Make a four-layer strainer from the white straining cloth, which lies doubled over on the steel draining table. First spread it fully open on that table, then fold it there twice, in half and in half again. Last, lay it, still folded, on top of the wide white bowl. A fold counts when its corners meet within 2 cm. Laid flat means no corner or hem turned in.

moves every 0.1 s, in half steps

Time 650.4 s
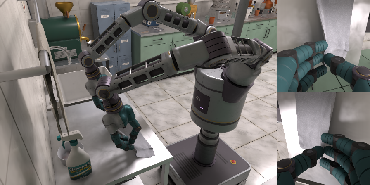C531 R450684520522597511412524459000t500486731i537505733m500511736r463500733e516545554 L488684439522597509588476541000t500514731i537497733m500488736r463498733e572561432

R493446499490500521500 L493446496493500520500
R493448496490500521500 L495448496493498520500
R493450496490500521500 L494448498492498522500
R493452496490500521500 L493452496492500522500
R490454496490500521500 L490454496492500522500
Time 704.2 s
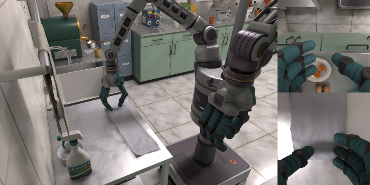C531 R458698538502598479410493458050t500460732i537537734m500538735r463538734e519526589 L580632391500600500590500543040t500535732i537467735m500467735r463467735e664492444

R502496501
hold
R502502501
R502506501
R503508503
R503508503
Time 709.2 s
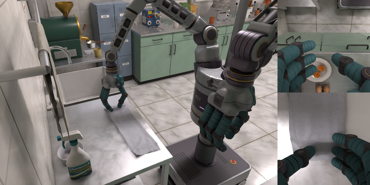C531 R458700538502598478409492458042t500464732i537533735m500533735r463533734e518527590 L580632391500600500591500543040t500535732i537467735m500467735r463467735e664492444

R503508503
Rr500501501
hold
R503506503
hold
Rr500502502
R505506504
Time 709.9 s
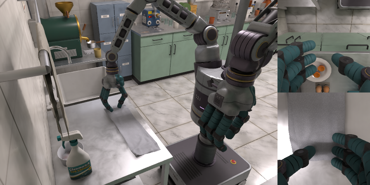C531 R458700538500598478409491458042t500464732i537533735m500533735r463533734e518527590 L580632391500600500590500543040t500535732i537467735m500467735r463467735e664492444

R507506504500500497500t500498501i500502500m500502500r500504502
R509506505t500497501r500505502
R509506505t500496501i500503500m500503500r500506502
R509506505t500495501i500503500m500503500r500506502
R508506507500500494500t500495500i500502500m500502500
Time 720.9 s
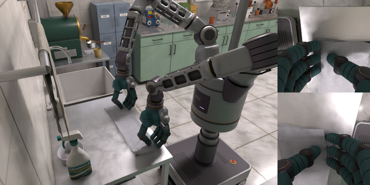C531 R475701541498600499586502552014t500477732i537519735m500520734r463519735e516530606 L520701455498600499410498457014t500523732i537480734m500480735r463481734e604555408

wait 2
R498502499 L500504500
R497502497t500498500i500503500m500503500r500504500 L497504497t500503500i500497500m500497500r500496501
R497502497501500498500t500497500i500504500 L497504497r500495501
R497502497t500496500i500504500m500503501r500505500 L495504496t500504500i500497500m500496500r500495501
R497502497t500494501i500506500m500505501r500506501 L494504498500500500500t500507501i500495501m500494501r500493501
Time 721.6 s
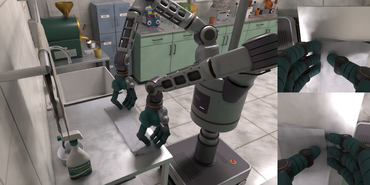C531 R474701541499600499586502551017t500477731i537522734m500522734r463522734e515531605 L519701455498600499409498458016t500523731i537478734m500479734r463478734e604556408

R497502497t500493501i500506500m500505501r500506501 L494504498t500507501i500495501m500494501r500493501
R497502497t500491501i500508500m500508501r500508501 L497504497t500509501i500493501m500492501r500491501
R497502497t500492500i500503500m500507500r500506500 L498504499t500507500i500494500
R497502497t500490500i500503500m500509500r500508500 L497504497t500509500i500492500m500491500r500491501
R498502499t500491500m500509500r500507500 L497504497t500508500i500492500m500492501r500492501
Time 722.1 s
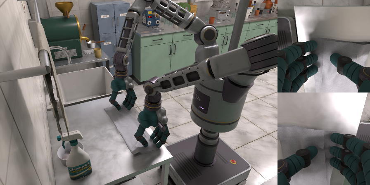C531 R472701540499600499586501551033t500468731i537529734m500529734r463530734e515532605 L517701454498600499409498458033t500533732i537471734m500471734r463471734e603556408

R498502499t500490500i500504500m500510500r500509500 L498504499t500509500i500491501m500490501r500490501
R498502499t500490501i500506501m500510501r500510501 L498502499t500509500i500491501m500490501r500489501
R498502499i500507501m500509501 L498502499i500492501m500490501r500490501
R498502499t500492501i500509501m500509501r500509501 L498504499t500503500i500491500m500490500r500490501
R498502499t500495500i500508501 L498504499t500499500i500497500m500496500r500495500
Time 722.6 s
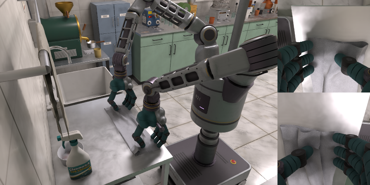C531 R471701539499600499586501552055t500457732i537535734m500540734r463539734e514533604 L516701453499600499409498458055t500543732i537460734m500460734r463460734e602557408

R498502499t500495500i500503501m500506501r500506501 L500504497t500497499i500500499m500499500r500499500
R498502499499500502500t500502500i500502500m500499500r500499500 L498504496t500499500i500501500r500501500
R497502497t500502500i500499500m500499500r500500501 L497502497i500499500m500499500r500499500
R497502497i500500499m500499500 L495502496t500501500
R497502497t500499500i500504500m500502500r500502500 L495502496t500503500i500498500r500498500
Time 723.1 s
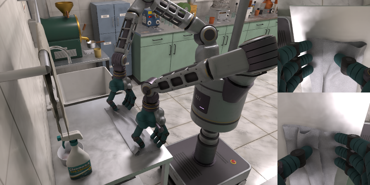C531 R470701538499600499586501552058t500455732i537538734m500542734r463542734e514533604 L515701453499600500409499458056t500542732i537459734m500458734r463458734e602558409

R498502499t500497500i500506500m500503500r500503500 L497502497t500505501i500497501m500497501r500497501
Lt500506501i500497501r500497501
Rt500497500i500505500 Li500497501r500497501
Lt500504500
Rt500498500m500502501r500502501 Li500497501m500498501r500497501
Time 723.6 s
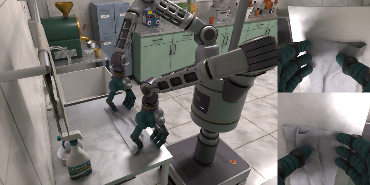C531 R469701538499600499586501552064t500452732i537545734m500544734r463544734e514534604 L514701452499600499409499458063t500548732i537456735m500456734r463456734e601558409

Ri500502501 Lt500501500m500497501
Rt500499500 Lt500499500i500497500m500497500
Rt500501500 Li500497500r500497501
Rt500501500
hold
L502504501
R502502501 L500504500500500500500
R498504499t500498500i500503500m500503500r500504500 L498504499t500502500i500496500m500497501r500494501
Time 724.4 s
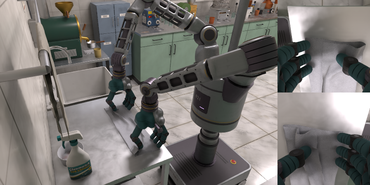C531 R469701538499600499586501551065t500452732i537546735m500545735r463545735e514534604 L514701452499600500409499458065t500547732i537454735m500454734r463455735e601558409

Rm500504500 L497504497t500503500m500497501r500493501
R497502497t500496500i500504500m500505500r500506500 L496504499t500505500i500495500m500495501r500491501
R498502499i500504501m500505501 L496504499t500506499i500495500m500495500r500492500
R498502499t500495500i500505501m500506501r500507501 L497504497t500507499i500495500m500495500r500492500
Rt500497500m500506501 L497504497t500507500i500495500m500494500r500492500e493516499
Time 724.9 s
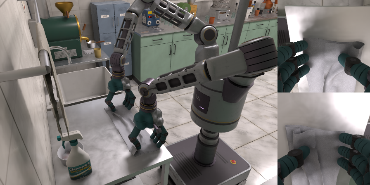C531 R468701537499600499586501551075t500448732i537551735m500551735r463551735e513534603 L512701451500600500409500458078t500554731i537447734m500448735r463447734e601559409

Ri500504500m500505500 L497504497t500507500i500494500m500493500r500492500
L498504499499500502500t500503500i500494500m500493500r500493500
L498504499t500504500i500493500m500492500r500492500
Ri500501500m500501500 L498502499t500504500i500494500
Rm500499500r500502500 L497502497t500507501i500493501m500492501r500493501
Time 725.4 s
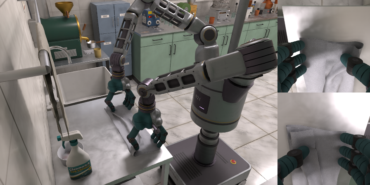C531 R468701537499600499586501551078t500447732i537553735m500554735r463552735e513534604 L511701451500600500409500458091t500560731i537440734m500440734r463439734e600560409

Ri500499500 L497502497t500507501i500494501
Rr500501500 L498502499t500508501i500493501m500492501r500493501
Rm500499500 L500504500t500507500i500495500m500494500
Ri500499500m500498500 Lr500496500
Lt500499500i500499500m500499500r500499500
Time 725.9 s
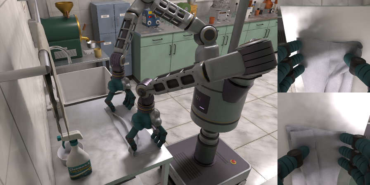C531 R468701537499600499586501551077t500447732i537552734m500552734r463552734e513534604 L510701450500600500409500457107t500568732i537433735m500433735r463433735e599561409

R503500500i500499500m500498500r500500501 L504500501t500492500i500504500m500504500r500504500
R503494500i500498500m500498500 L504494501t500488499i500507500m500507500r500506500
R503484500r500500501 L503484500t500489499r500506500
R502472501i500499500r500499500 L502472501t500491499i500506500m500506500r500506500
R504460501500500500500 L503462503t500505500i500501500m500501500r500502500
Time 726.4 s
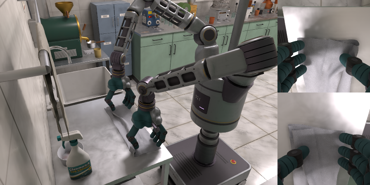C531 R468697537498600499586502552075t500447732i537551734m500551734r463552735e514532604 L510698451499600500409499458087t500556731i537440735m500440735r463440735e601558409

R507456504 L506458502t500509501i500498500m500498500r500499500
R512456505 L510454504e510484501
R515452507 L515450507t500505500r500498500e513480501
R515454507 L516454509e511480502
R509470505 L510472504
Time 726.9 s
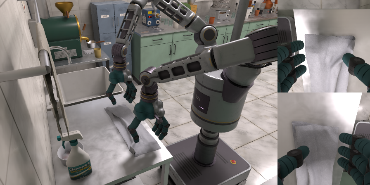C531 R471686538498600499586502551075t500447732i537551734m500550734r463552735e520524608 L513686452498600499409498458098t500565732i537438735m500438735r463438735e605550409

hold
hold
hold
L503496503
hold
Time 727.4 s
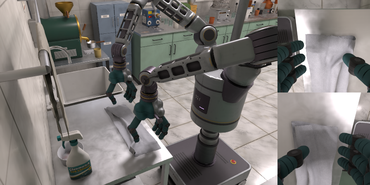C531 R471686538499600499586501551075t500447732i537551734m500550734r463552735e520524608 L513686452499600500409499458099t500565732i537438735m500438735r463438735e605550410

L505494504
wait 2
R503496500 L503498500
hold
Rt500502500i500498500m500498500r500498500 Lt500498500i500502500m500502500r500502500
R503496503500512500500t500507500i500493500m500493500r500492500 L503494500500488500500t500493500i500507500m500507500r500507500
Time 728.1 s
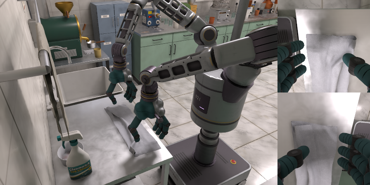C531 R471686538499600499586501551074t500448732i537550735m500550734r463551735e520524608 L513686452499600500410499457097t500565732i537439735m500439735r463439735e605550410

R502494504500526500500t500512500i500488500m500488500r500487500 L504492501500476500500t500488500i500512500m500512500r500512500
R500492503500534500500t500512500i500488500m500488500r500487500 L504492501498468499500t500488500i500512500m500512500r500512500
R502492501501536498500t500512500i500488500m500488500r500487500 L504492501498466499500t500488500i500512500m500512500r500512500
R502492504501538498500t500502500i500499500m500499500r500498500 L504494501501466498500t500488500i500512500m500512500r500512500
R502494504503536500500t500501500i500499500m500499500r500498500 L507494501501468498500t500488500i500512500m500512500r500512500e494506500
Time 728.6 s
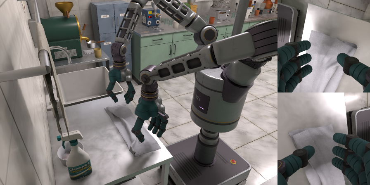C531 R471685539500600500598500520047t500461732i537536735m500536735r463536735e521522606 L514685452500600500427500432062t500548732i537457735m500457735r463457735e605547411

R502494501503536500500t500504500i500496500m500497500r500497500 L507494501498468499500t500488500i500512500m500512500r500512500
R502494501501536498500t500505499i500497500m500497500r500496499 L504494501498468499500t500489500i500505500m500505500r500505500
R500494503501536498500t500501500i500499500m500499500r500498500 L504496501501468498500t500495500i500506500m500505500r500505500
R500494506501534498500t500501500i500499500m500499500r500498500 L504494501501466498500t500495500m500503500r500503500
R502496504503534500500t500504499i500497499m500498499r500497499 L506494500500466500500t500498499
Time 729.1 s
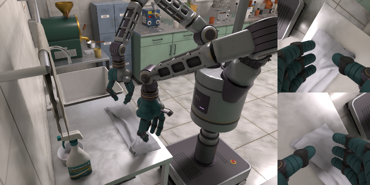C531 R471684540501600501599499487042t500464732i537534735m500534734r463532735e522521603 L515685452502600500451501413041t500536732i537467735m500467735r463467735e605545413

R502496504502536501500t500499500i500499500m500500501r500499500 L506496500498468499500t500499500
R502496501500536500500t500503500i500498500m500498500r500498500 L506496502501468498500t500499500m500501500
R502496501501536498500t500500501i500500501m500500501r500501500 L506496502501466498500e493504502
R500496506501536498500t500502500i500499500m500499500r500499500 L506496500498466499500
R502496504501534498500t500500501m500499500r500501500 L506498500498466499500
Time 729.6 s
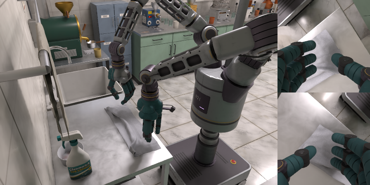C531 R470684540502600501589498454039t500466732i537532735m500533735r463531734e523519600 L516685452503600500481501402038t500535732i537468735m500468735r463468735e604542414

R502496504503534500500 L506496502500468500500
R503496503503536500500 L506494502501468498500
R502496501500536500500 L506496500500466500500
R500498503500536500500 L504498498500466500500e496502502
R500498506502534501500t500500499 L506498502500466500500
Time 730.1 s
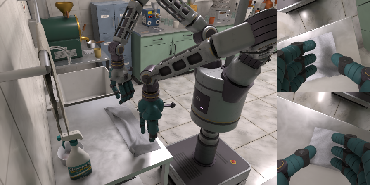C531 R470684541503600501569498427038t500466732i537532734m500532735r463531735e524518597 L517685452503600502513501401038t500535732i537468735m500468735r463468735e604540416

R502498504502536501500 L506498502500466500500
R502498504500536503500 L506498502499466502500
R502498504500536503500 L506498500499466502500
R502500504500534500500 L506498500499466502500e496500502
R502500504500534500500 L506500500500466500500
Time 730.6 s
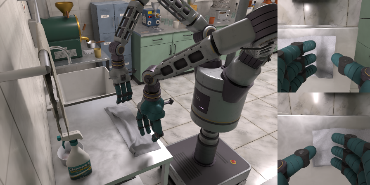C531 R470685542503600500541499409038t500466732i537532734m500532735r463531735e525516594 L518685452502600501544500410038t500535732i537468735m500468735r463468735e604537417

R502500501502536501500 L507502501500466500500
R503500503502536501500 L507502501499466502500
R503502503500534503500 L506500502499466502500
R502502504500534503500 L506500502500466500500
R502502504502536501500 L504502501500466500500
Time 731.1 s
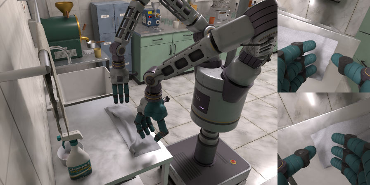C531 R470686543501600500508500400038t500466732i537532734m500532735r463532735e527515590 L519687452501600501571500429038t500535732i537468735m500468735r463468735e604534419

R500502503500536500500 L506502500499466502500
R500504503500536503500 L506502500499464502500
R502504504500536503500 L506502502499464502500e493502505
R505502504502534501500 L506504502500466500500
R502502504500534500500 L506504502500468500500
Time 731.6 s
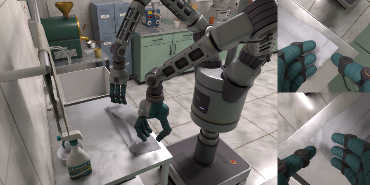C531 R470688543500600500475500403038t500466732i537532734m500532735r463532735e528514586 L520688452500600500590500456038t500535732i537468735m500468735r463468735e603532421

R502500501500524500500 L504500501500478500500
R502500501
L503498500500498500500
hold
hold
L502496501
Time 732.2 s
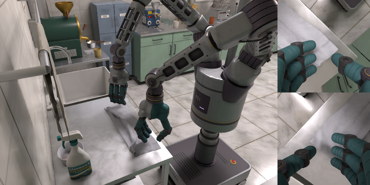C531 R470688543500600500468500405038t500466732i537532734m500532735r463532735e528514585 L520689452500600500593500463038t500535732i537468735m500468735r463468735e602531422

hold
hold
L500498500
hold
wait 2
R503514503 L503514500
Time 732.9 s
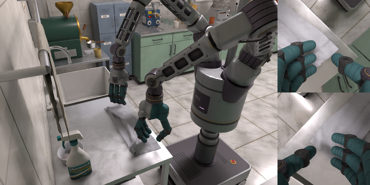C531 R470688543500600500468500405038t500466732i537532734m500532735r463532735e528514585 L520689452500600500593500463038t500535732i537468735m500468735r463468735e602531422

R503532503502500501500 L503532500498500499500
R502542501 L503540500
R500534500 L503532500
R503524503500500500500 L504524501
R504518501 L503518503
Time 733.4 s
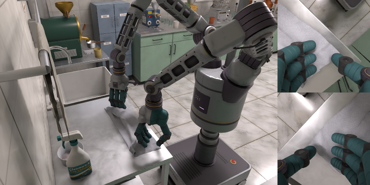C531 R470697544501600501468501405038t500466732i537532734m500532735r463532735e524520581 L520698452501600500593499463038t500535732i537468735m500468735r463468735e598536422

R503516500 L502514501
R500514500 L502512501
R502510501 L503510500
R503506500 L502506501e494516495
L503504500e495516493
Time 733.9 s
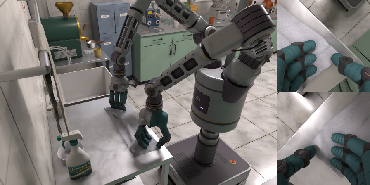C531 R470701543500600501468500405038t500466732i537532734m500532735r463531734e523522580 L520701452501600500593499463038t500535732i537469735m500468735r463468734e597538421

Le493514496
Li500499500
Rr500502501
hold
R503502500m500501500 L502504501
R503502497t500502500i500498500m500498500r500499501 L499504502t500498500i500502500m500502500r500502500
R500502494t500504500i500496500m500495500r500496500 L497504503t500496500i500504500m500505500r500504500
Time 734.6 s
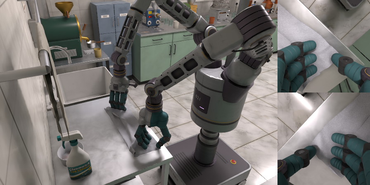C531 R470701543500600500468500405037t500466732i537531734m500531734r463530734e523522580 L520701452500600500593499463037t500535732i537469734m500469734r463470734e596539421

R500502494i500496500 L495504503
R500502494t500504500i500496500m500496500r500496500 L495504503t500496500i500504500m500504500r500503500
R501502496t500504500i500496500m500496500r500497501 L497502503t500496501i500504501m500504501r500503501
R502502494i500496500m500496500r500497501 L497502503m500504501r500503501
R502502494t500504501i500496501m500496501r500497501 L497504503t500496501i500504501m500504501r500503501
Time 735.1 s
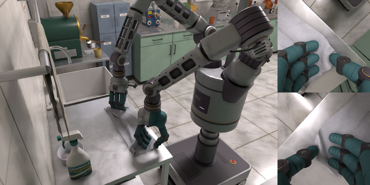C531 R469701541500600501468501405024t500472731i537525734m500524734r463523734e522523579 L518701453501600500593499463024t500529732i537476734m500477735r463476734e595539422

R501502496t500504501i500496501m500496501r500497501 L497504503t500495500i500505500m500505500r500504501
R500502494i500496501m500496501r500497501 L496504502t500495500i500505500m500505500r500504501
R500504494t500505500i500495500m500495500r500496501 L496504502t500495500i500505500m500505500r500504500
R501504496t500505500i500495500m500494500r500496501 L497504503t500495500i500505500m500505500r500504500
R501504496t500505500i500495500m500495500r500496501 L497504503t500495500i500505500m500505500r500504500
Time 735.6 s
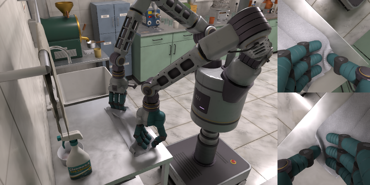C531 R469701540500600501468501405011t500478732i537518735m500517735r463516734e522523578 L516701453501600500593499463009t500522732i537483734m500484735r463483734e594540422

R501504496t500505500i500495500m500495500r500496500 L497504503t500496500i500505500m500505500r500504500
Rt500505500i500495500m500495500r500496500 L499504502t500496500i500505500m500505500r500504500
Rt500504500i500495500m500495500r500496500 Lt500496500i500505500m500505500r500504500
Rt500504500i500495500m500495500r500496500 Lt500496500i500504500m500505500
Rt500499500i500495500m500494500r500496501 Lt500501500i500505500m500501500r500504501
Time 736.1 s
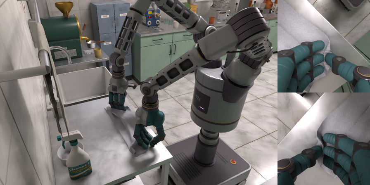C531 R468701539500600501468501405000t500483732i537510735m500511735r463509734e522523577 L515701454501600500593499463000t500518732i537490734m500489735r463489734e593540423

Ri500495500m500499500r500496501 Li500505500
R503504503t500503499i500499500m500497499r500501500 Lr500504500
R503500503t500507498i500499499m500496498r500500499 L504500501t500498500i500500499m500502500r500500499
R503494503t500511496i500498498m500494497r500498498 L506494500t500494498i500501499m500504499r500501499
R503486503t500511496i500497498m500493497 L504486501t500491497i500502499m500506498r500502499
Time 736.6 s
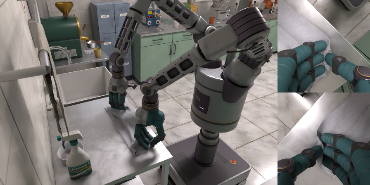C531 R468701539500600501468501405000t500483732i537506734m500511735r463507734e522523577 L515701454501600500593499463000t500518732i537495734m500489735r463492734e594540423

R503476503 L504476501t500490496i500503499r500503499
R502466501t500510496 L503468500
R503462500 L503462500m500507497
R503458500 L502456501e511490499
R502456501 L500454503e511490499
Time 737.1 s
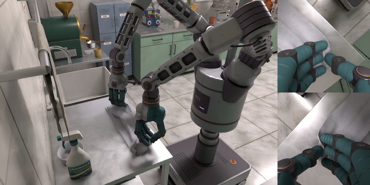C531 R469693539500600500468500405000t500485732i537504733m500512736r463505733e526518580 L516693454500600500593499463000t500516731i537497733m500488735r463495733e597535423

R502468501 L502468501
hold
R502498501501500498500
R500500500
hold
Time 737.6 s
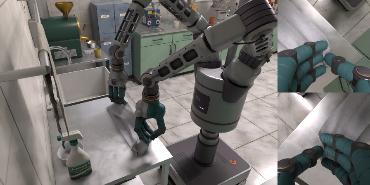C531 R468689539501600501468501405000t500485732i537504733m500512736r463505733e527516581 L516690454501600500593499463000t500516731i537497733m500488735r463495733e599533423

hold
hold
hold
hold
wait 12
R502468501 L494468495
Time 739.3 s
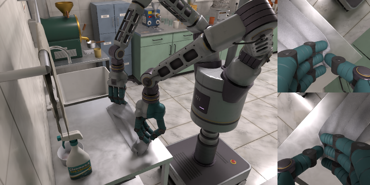C531 R469689539501600501468501405000t500485731i537504733m500513736r463505733e527516581 L516689454501600500593499463000t500516731i537497733m500488735r463495733e599533423

R503440503501500498500 L485440490500498497500
R505422504501502498500 L484422491
R505426507501502496500 L490426494503498497500
R505428504 L494430495503498497500e513488501
R505430504501500496500 L497430495501498496500e511488502
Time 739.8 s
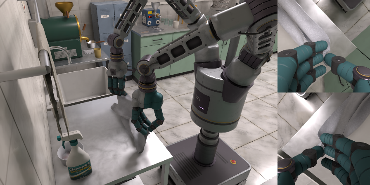C531 R469671540502600501467502406000t500485731i537504733m500513736r463505733e534508586 L512671451503600501593498464000t500516731i537497733m500488735r463495733e603527425

R507430504501502496500 L498430499501498496500
R508430507502502494500 L500428500501496496500
R512426508 L504426501501498496500
R513424509504500495500 L510424504501500496500
R519420511502500494500 L518422507502500494500
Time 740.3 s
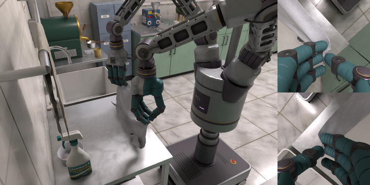C531 R472652542505600502466504406000t500485731i537504733m500513736r463505733e542501592 L513652452505600503594496466000t500516731i537497733m500488735r463495733e608520428

R524420513502500494500 L525420511502500494500e520478507
R527424515502500494500 L531424513502500494500
R532430515504500493500 L535430515502500494500
R534440516504500493500 L538442517504500493500
R535452517504500493500 L540452518502500491500
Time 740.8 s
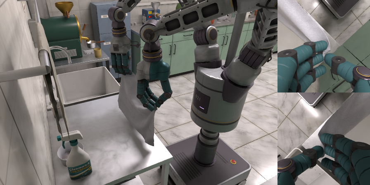C531 R480634545509600504466507406000t500485731i537504733m500513736r463505733e551493598 L521635455509600505594493466000t500516731i537497733m500488735r463495733e617511431

R543466521504500493500 L544464520502500491500
R550474525505500491500 L551474523502500491500
R560478528505500491500 L560480528505500491500
R562480530505500491500 L563480531505500491500e524488503
R557486529504500493500 L559484527504500493500e518492500
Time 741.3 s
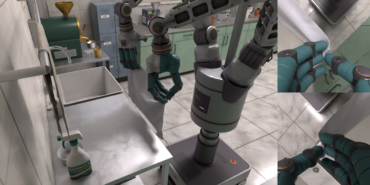C531 R494629552515599507467511406000t500485731i537504733m500513736r463505733e559489604 L536629462514599507593489465000t500516731i537497733m500488735r463495733e626504435

R548492524504500493500 L548492521502500491500e511494502
R534502516 L534502516e501502498
R522512511 L524512513
R519526509501500496500 L519526509503500497500
R519538509501500496500 L519538509503500497500
